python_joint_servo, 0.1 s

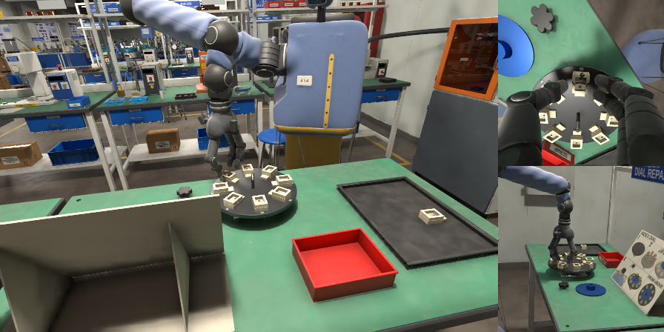R joints 123 43 -121 118 -73 17 1, 674 -248 105, 0 0 -100, -94 34 0, 45, tips 0 -34 177, 15 33 178, -15 34 178. Torso joints 551. Camera 1352 16 473, -86 -24 -46, -25 97 -4
arm.servo_j([2.140, 0.755, -2.108, 2.060, -1.269, 0.297, 0.018])
arm.gripper.move(0.045)
arm.move_thumb(0.000, -0.034, 0.177)
arm.move_index(0.015, 0.033, 0.178)
arm.move_middle(-0.015, 0.034, 0.178)
torso.move(0.551)

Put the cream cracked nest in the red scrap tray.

arm.servo_j([2.131, 0.757, -2.110, 2.062, -1.265, 0.287, 0.019])
arm.gripper.move(0.042)
arm.move_thumb(0.000, -0.033, 0.176)
arm.move_middle(-0.015, 0.032, 0.178)
